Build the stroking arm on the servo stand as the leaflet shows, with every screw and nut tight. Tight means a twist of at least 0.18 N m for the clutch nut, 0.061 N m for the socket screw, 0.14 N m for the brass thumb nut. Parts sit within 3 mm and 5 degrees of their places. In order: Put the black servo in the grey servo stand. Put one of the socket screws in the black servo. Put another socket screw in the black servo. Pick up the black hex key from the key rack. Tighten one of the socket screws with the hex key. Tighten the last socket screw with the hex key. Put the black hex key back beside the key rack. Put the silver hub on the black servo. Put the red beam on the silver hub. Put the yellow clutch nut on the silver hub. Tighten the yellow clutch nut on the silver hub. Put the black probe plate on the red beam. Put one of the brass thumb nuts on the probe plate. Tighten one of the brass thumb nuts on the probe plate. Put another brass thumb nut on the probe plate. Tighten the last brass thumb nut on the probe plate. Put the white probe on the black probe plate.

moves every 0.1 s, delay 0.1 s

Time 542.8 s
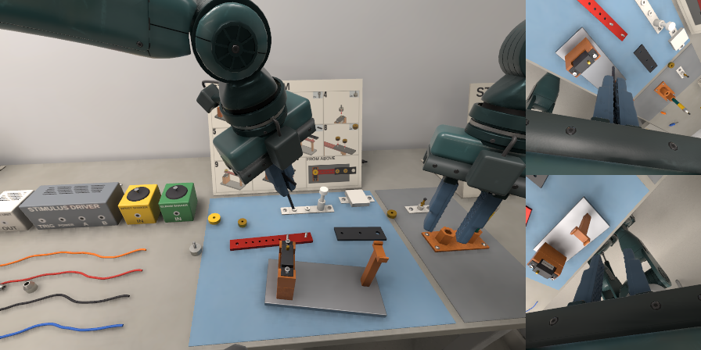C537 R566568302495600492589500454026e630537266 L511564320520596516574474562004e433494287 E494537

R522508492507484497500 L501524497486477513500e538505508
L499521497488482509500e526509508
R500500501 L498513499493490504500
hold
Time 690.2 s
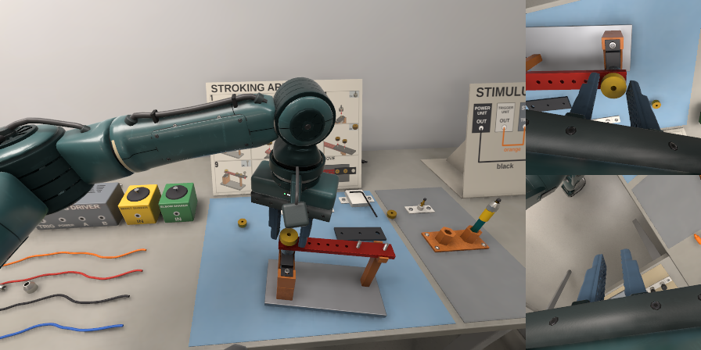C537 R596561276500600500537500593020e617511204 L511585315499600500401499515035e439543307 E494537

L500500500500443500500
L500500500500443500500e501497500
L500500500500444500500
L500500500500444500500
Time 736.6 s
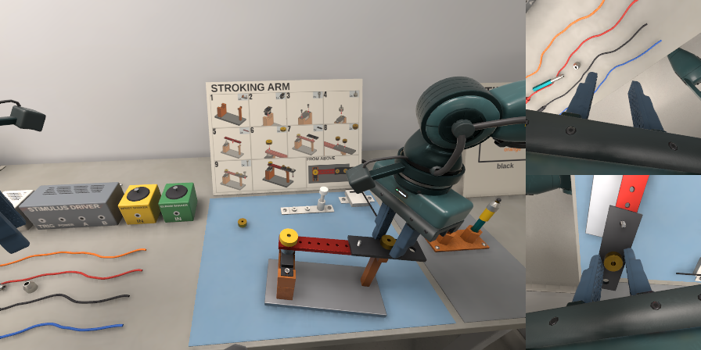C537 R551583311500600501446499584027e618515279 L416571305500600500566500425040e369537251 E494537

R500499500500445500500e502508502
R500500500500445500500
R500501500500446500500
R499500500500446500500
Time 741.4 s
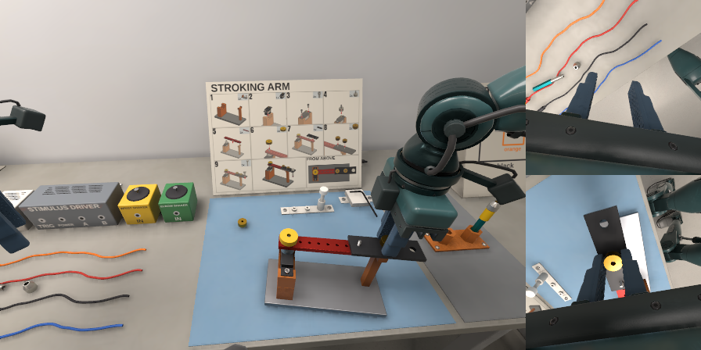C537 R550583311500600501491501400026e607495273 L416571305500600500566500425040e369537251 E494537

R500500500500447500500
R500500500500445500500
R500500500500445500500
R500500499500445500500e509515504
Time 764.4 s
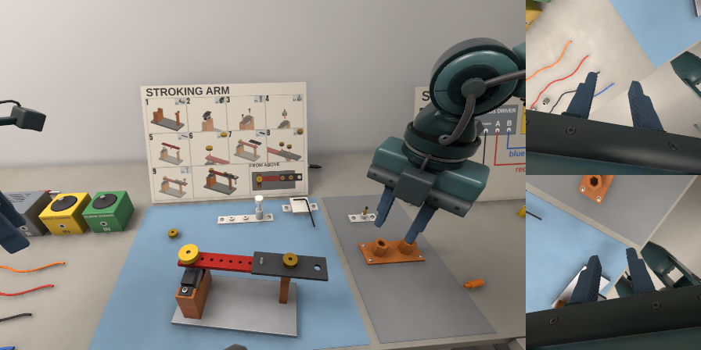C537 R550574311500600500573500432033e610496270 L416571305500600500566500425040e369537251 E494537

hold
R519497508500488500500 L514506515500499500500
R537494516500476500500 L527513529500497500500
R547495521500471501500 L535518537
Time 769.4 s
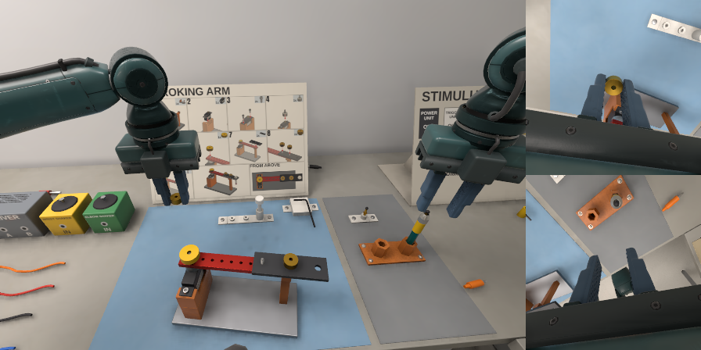C537 R570572319500600500595500469033e621509265 L465577329500600500598500520021e400531293 E494537

L540484472500469499500e521481508
L541489471500468500500e525484510
L541495470499468500500e526486510
L541499470499468499500
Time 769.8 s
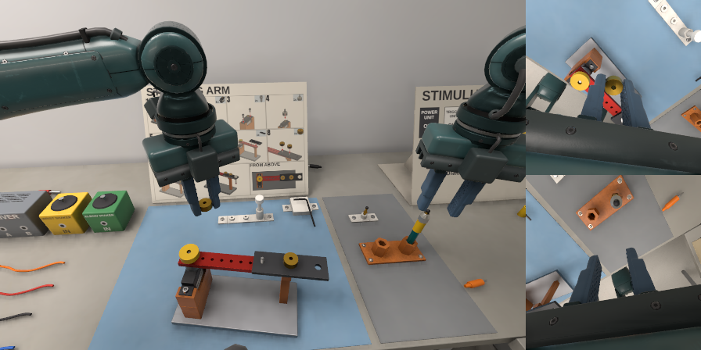C537 R570571319500600500595500469033e621509265 L482572317499600500579500562021e411523297 E494537

L541505470499468499500
L539510472499469499500
L529518479500474499500
L518522487500481499500
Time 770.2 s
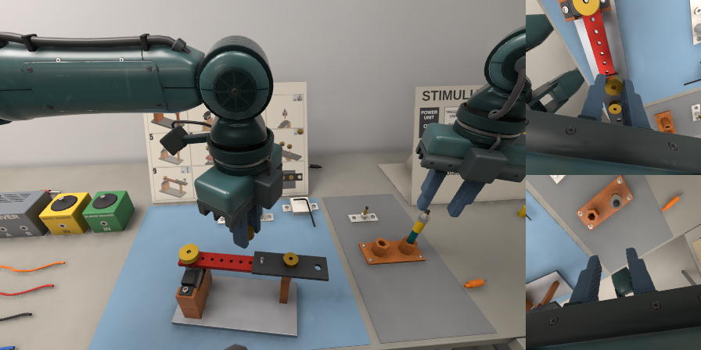C537 R570571319500600500595500469033e621509265 L497576306500600500545500589021e423520300 E494537

L508515494500490500500
L503506498
hold
hold
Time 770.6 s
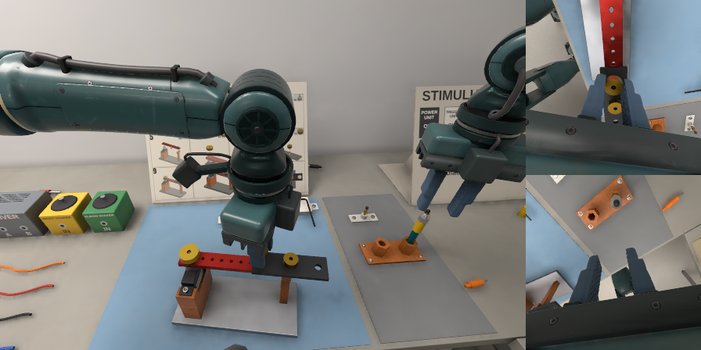C537 R570571319500600500595500469033e621509265 L500580304500600500537500593021e425521301 E494537

hold
Le498513504
Le499528508
Le500534508
L500500500e502535507
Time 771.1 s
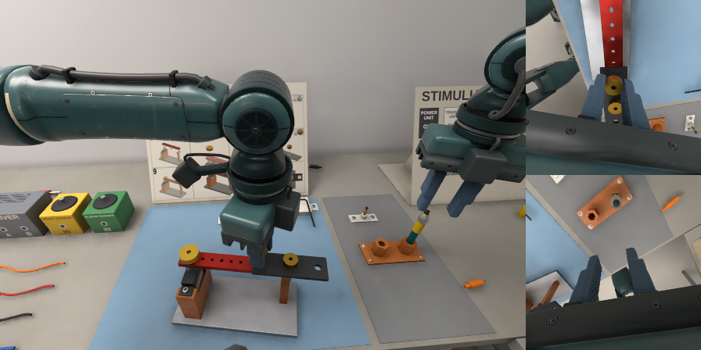C537 R570571319500600500595500469033e621509265 L500580304500600500538500593021e425527303 E494537

L501499500500500500500e504536506
Le507537505
Re501501500 Le509537503
L500500500500499500500e507525501
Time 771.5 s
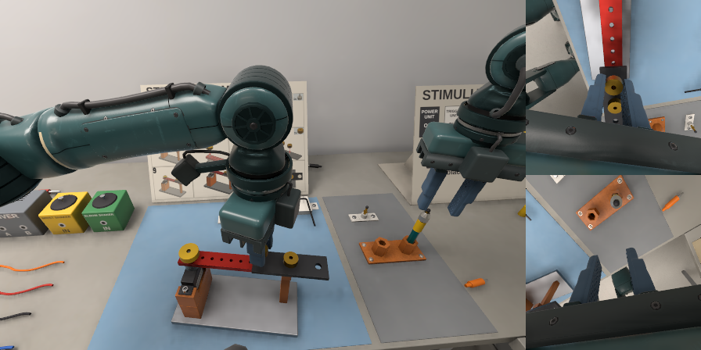C537 R570570319500600500595500469033e622509264 L500579304500600500538500593021e428545306 E494537

Re500498500 Le503510500
hold
hold
hold
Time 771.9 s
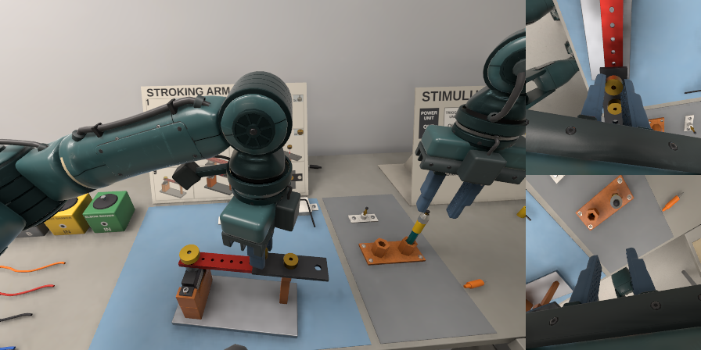C537 R570571319500600500595500469033e622509265 L500580304500600500537500593021e429549306 E494537

L501501500
L502503500e500493500
L502503500500500501500e499489501
L500502500e498490500
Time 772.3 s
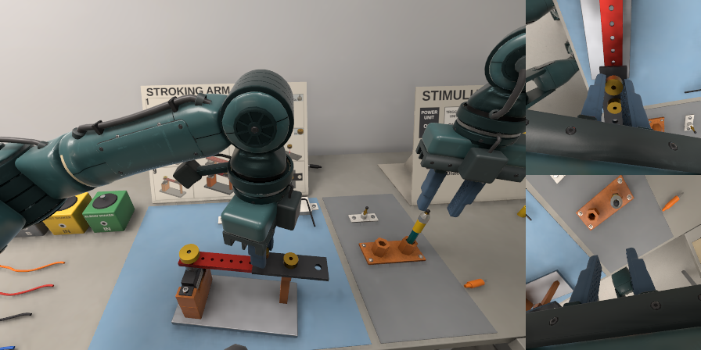C537 R570571319500600500595500469033e621509265 L500580304500600500537500593021e429548306 E494537

L500503500e497494500
L500504500e496492499
L500506500e496492499
L500506500e496494499
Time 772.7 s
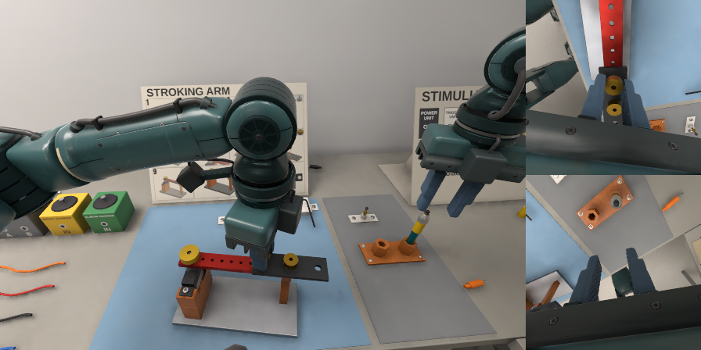C537 R570571319500600500595500469033e621509264 L500582304499600500537500593021e428542306 E494537

Le499499500
hold
hold
hold
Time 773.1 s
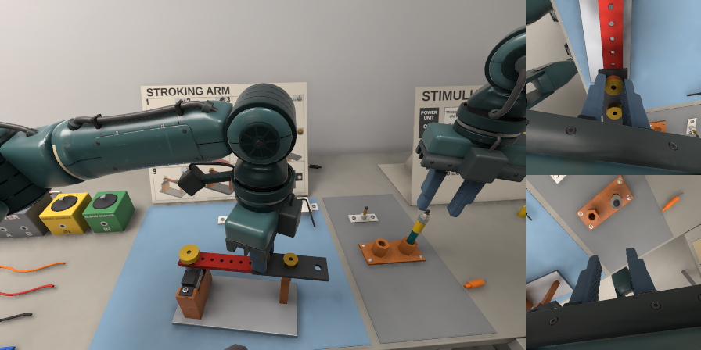C537 R570571319500600500595500469033e621509265 L500583304499600500537500593021e428543306 E494537

L500501500500523500500e498489499
L500501500500546500500
L499501500501556500500e497496499
L499501500501557500500
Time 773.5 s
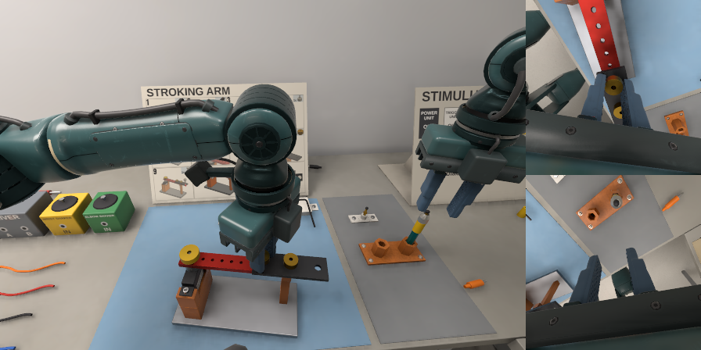C537 R570571319500600500595500469033e622509265 L500583304499600500572500569021e427540305 E494537

L499501500500557500500
L499501500500556500500
L499501500501556500500
L499501500501557500500
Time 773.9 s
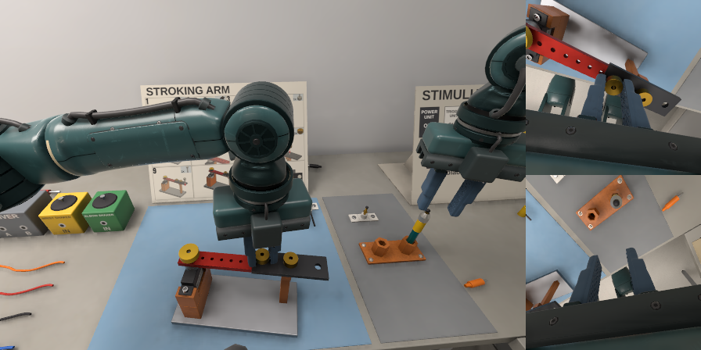C537 R570571319500600500595500469033e621509265 L500583304500600500600500494021e427542305 E494537

L500501501501557501500e498490499
L500501501500556501500
L500501501500556501500e499497500
L500501501500556500500
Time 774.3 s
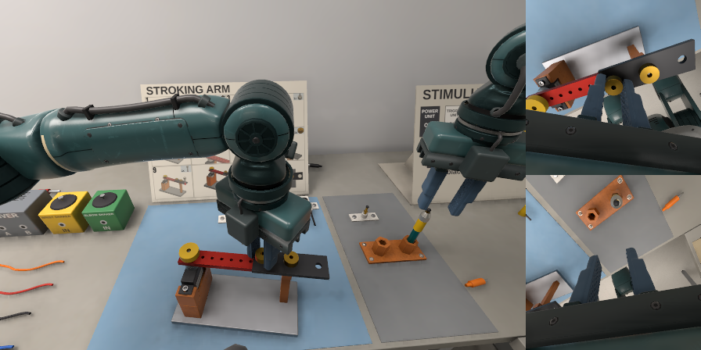C537 R570570319500600500595500469033e621508265 L500582304500600500563500423021e426539305 E494537

L500501501501556500500
L500501501501556500500
L500501501501557500500
L501501501501557501500
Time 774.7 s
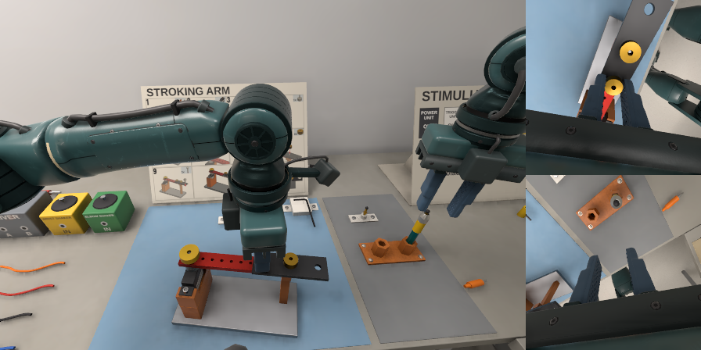C537 R570571319500600500595500469033e621509265 L500583304500600500486500401021e426542305 E494537

L501501501501556501500e501494500
L501501501501556500500e499488499
L501501500500556500500
L501501500500556500500
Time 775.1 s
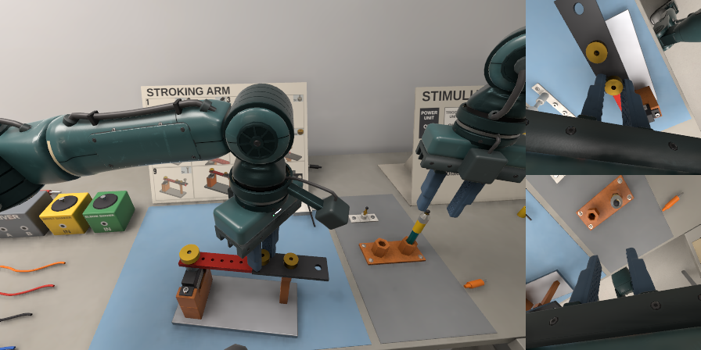C537 R570571319500600500595500469033e622509265 L500583305499600500418500443021e427540305 E494537

L501501500501557500500e500502500
L501501500501557500500
L501501500500556500500
L501501499500556500500
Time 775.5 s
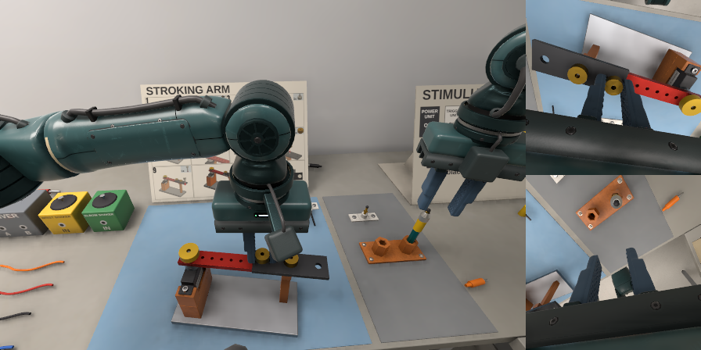C537 R570570319500600500595500469033e621509264 L500582305499600501402499522021e427541305 E494537

L501501499500556500500
L501501499500557500500e501503501
Re501498501 L500501499501557500500
L500501499501553500500
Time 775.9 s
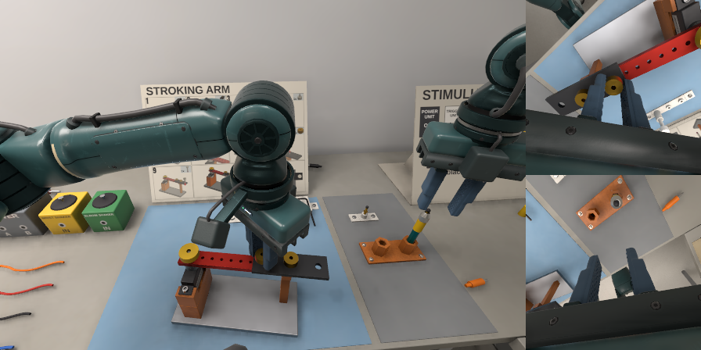C537 R570572319500600500595500469033e622509265 L500585304500600500450500587021e427544306 E494537

L500501499500533501500
L500501500500512501500
L500501500500502500500
hold
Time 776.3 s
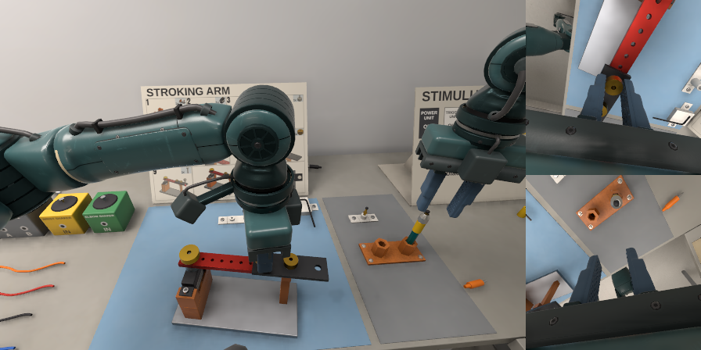C537 R570571319500600500595500469033e622509265 L500584304500600501488499599021e428544306 E494537

hold
L500501500500476500510
L500501500500453500507e499483499
L500500500499444500500e497476498
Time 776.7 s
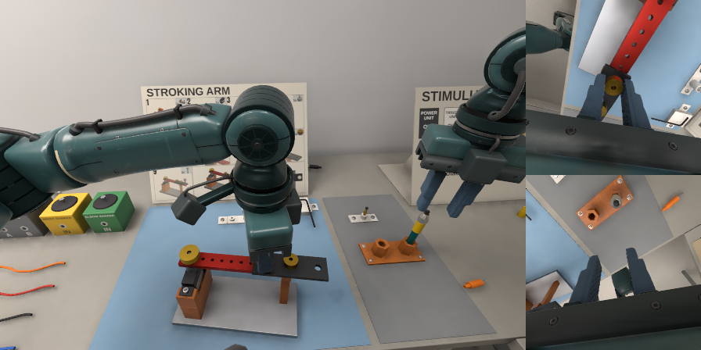C537 R570571319500600500595500469033e622509265 L500584304500600501476499597026e428544306 E494537

L499499501500443500500
L499500501500443500500
L500499501500443499500
L500499500500444499500e498494499
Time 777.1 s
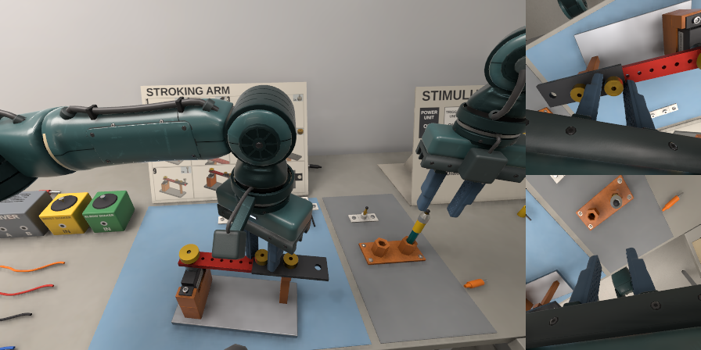C537 R570571319500600500595500469033e622509265 L500584305499600501408499538028e426537305 E494537

L499500500499444500500
L499500500499443500500
L500500500500443500500e499493499
L500500499500444500500
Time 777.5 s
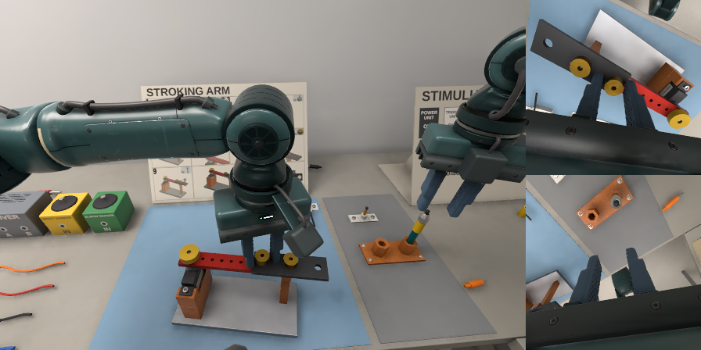C537 R570571319500600500595500469033e622509265 L500583305499600500409500458028e426535305 E494537

L500500499500444500500e498490498
L499500500500443500500
L499500500500443500500
L500500499500443499500
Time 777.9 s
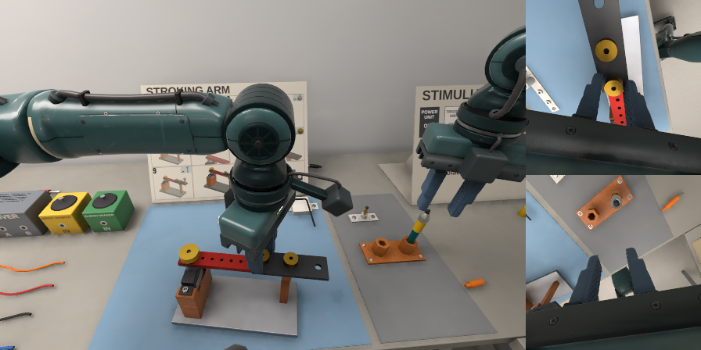C537 R570571319500600500595500469033e622509265 L500583304499600501470500405028e426531304 E494537

L500500499500443499500e499491498
L500500500499443499500
L500500500499443500500e500498500
L500500500500444500500
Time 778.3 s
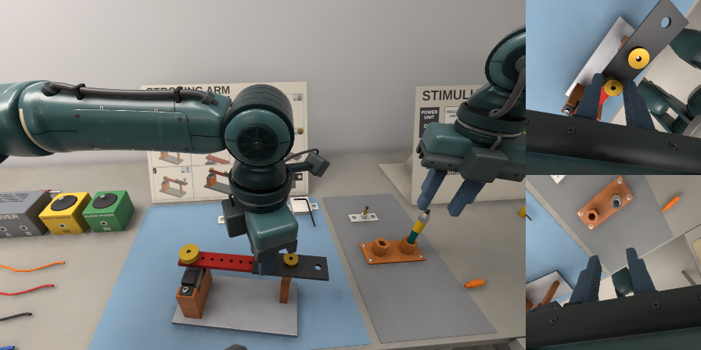C537 R570571319500600500595500469033e622509265 L500583304500600500551501414028e425528303 E494537

L500500499500444500500
L500500499500443500500
L501500500500443499500e500488497
L501500500500443499500
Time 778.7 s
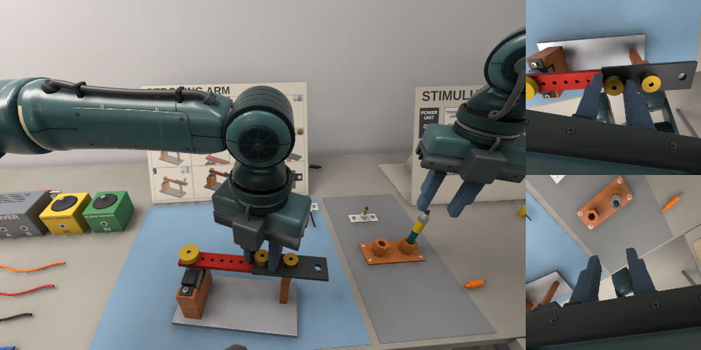C537 R570571319500600500595500469033e622509265 L500583304499600501598501479028e426525303 E494537

L501500500500443499500
L500500500499444500500
L500500500499444500500e502484495
L501500500500443500500e503478493
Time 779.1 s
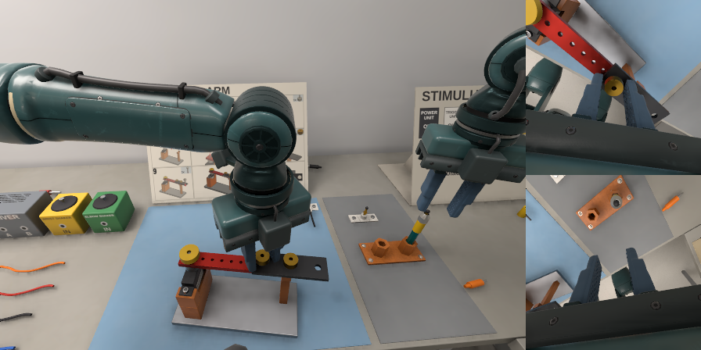C537 R570571319500600500595500469033e622509265 L500583304499600500581501558028e426520301 E494537

L501500500501447500500
L500500500500466499500
hold
L500500500500498500500
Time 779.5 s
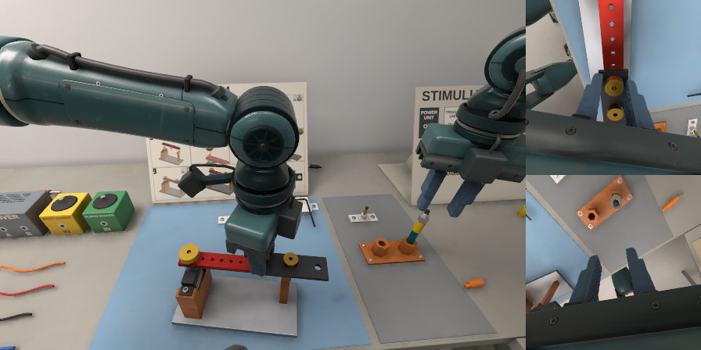C537 R570571319500600500595500469033e622509265 L500583304500600500533500594028e427516300 E494537

hold
hold
L500500500500523500473
L499500500500546500500e498509503
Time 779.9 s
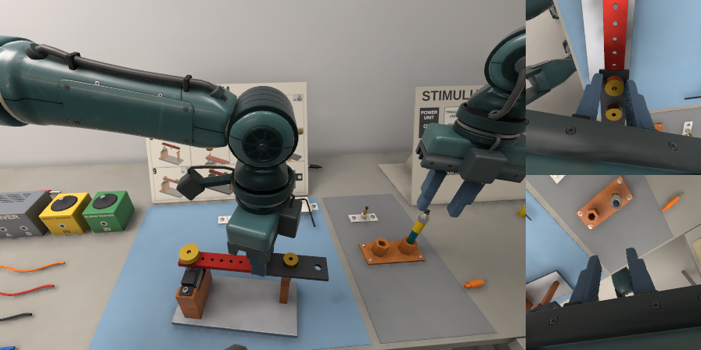C537 R570571319500600500595500469033e622509265 L500583304499600501535500593028e427517300 E494537

L499500500500556500500
L499500500500556501500
L499500500500556500500
L499500500500556500500e498510503
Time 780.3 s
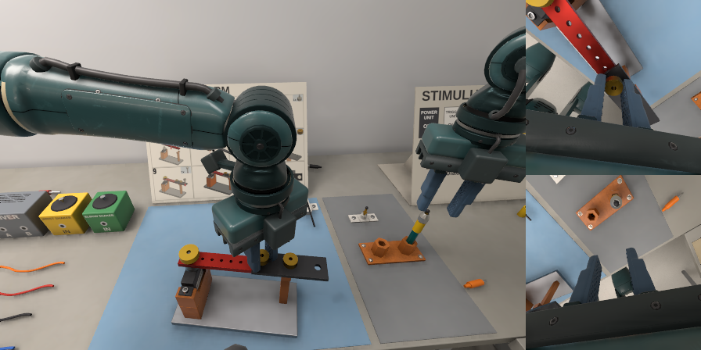C537 R570571319500600500595500469033e622509265 L500583304499600500592500539021e426522302 E494537

L499500500500556501500
L499500501501556500500
L499500501500556500500
L500500501500556501500e500508502
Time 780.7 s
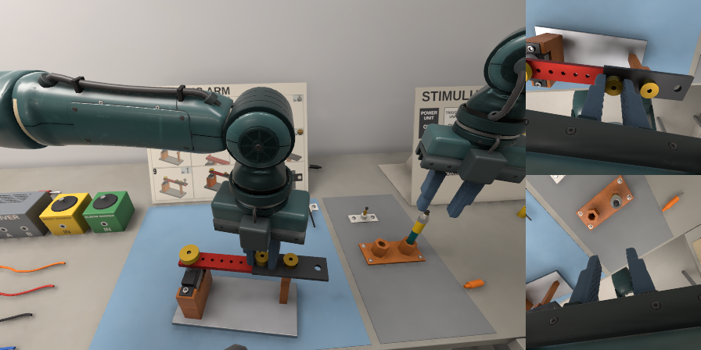C537 R570571319500600500595500469033e622509265 L500584304500600500595500469021e425526303 E494537

L500500501501556501500
L500500501501556500500
L500500501500556500500
L500500501501556500500e500506501
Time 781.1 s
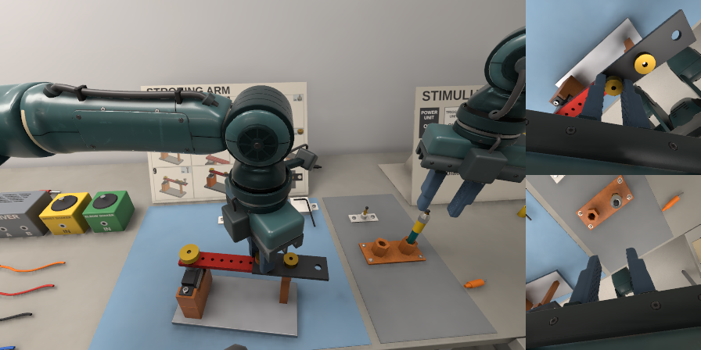C537 R570571319500600500595500469033e622509265 L500584304499600500532500405021e425531304 E494537

L501500501501556500500
L501500501501556500500
L501500500501556500500
L501500500501556500500e501505501
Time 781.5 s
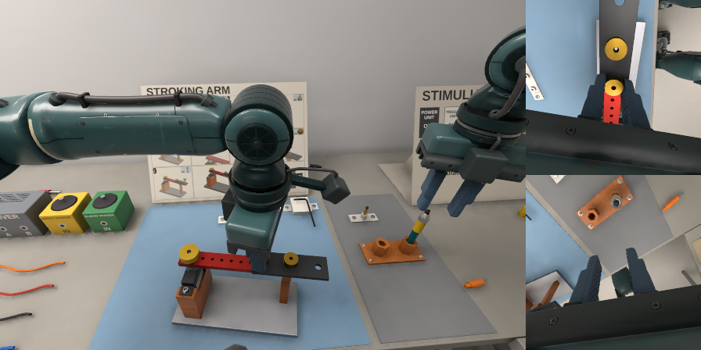C537 R570571319500600500595500469033e622509265 L500583304499600500453500412021e426534304 E494537

L501500500500556500500
L501500500500556500500
L501500500500556500500
L501500500501556500500e503505501
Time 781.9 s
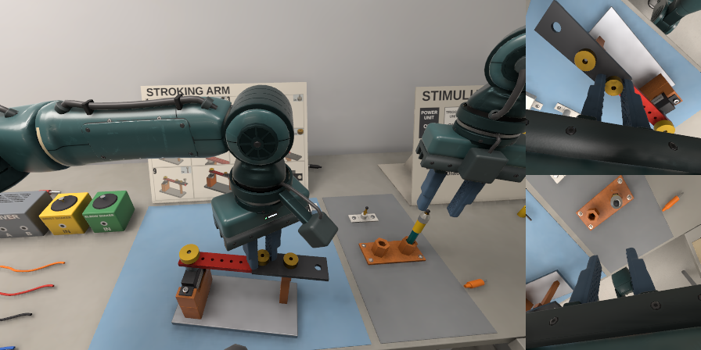C537 R570571319500600500595500469033e622509265 L500584305499600500403500474021e426537305 E494537

L501500499501556500500
L501500499500556500500
L501500499500556501500
L501500499500556501500e502503501
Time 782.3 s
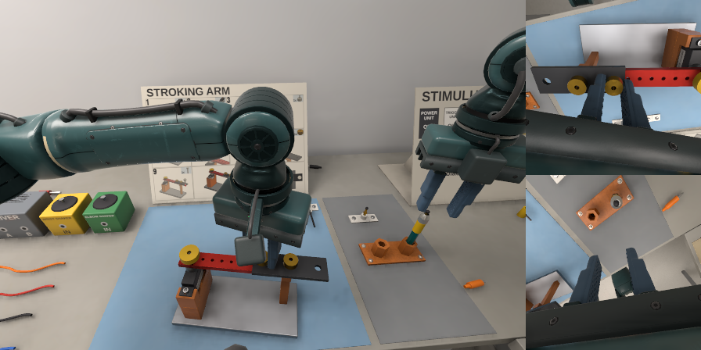C537 R570571319500600500595500469033e622509265 L500584304500600500415500553021e427540305 E494537

L500500499500556500500
L500500499500552500500
L500500499500533500500
L500499499500513500500
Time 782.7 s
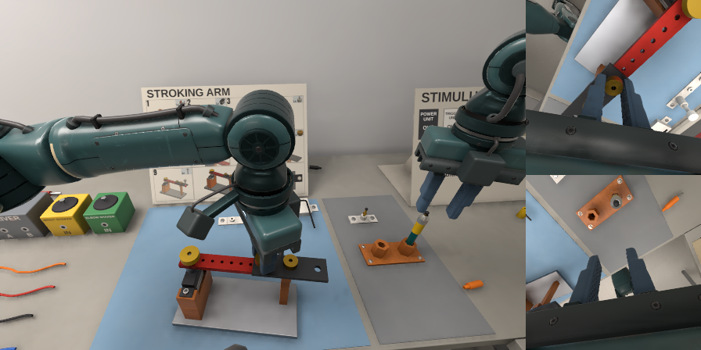C537 R570572319500600500595500469033e622509265 L500585304499600500476500597021e427542305 E494537

hold
hold
L500500500500477500510
L500500500500454500507e498493499
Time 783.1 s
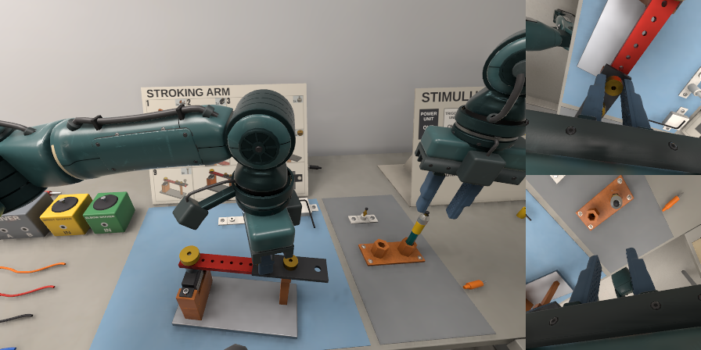C537 R570572319500600500595500469033e622509265 L500585304499600500481500598021e427542305 E494537

L500499500500443500500
L499499501500443500500
L499500501500444500500
L499501501500444500500
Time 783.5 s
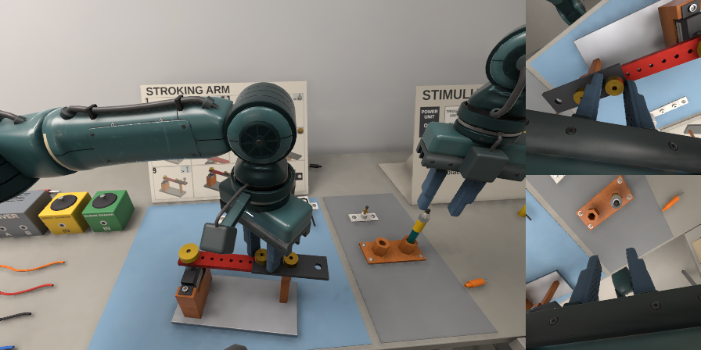C537 R570571319500600500595500469033e622509265 L500583304499600501414499551028e427538305 E494537

L500500500500444499500e499493499
L500500500500444499500
L499500500499444500500
L499500500499443500500
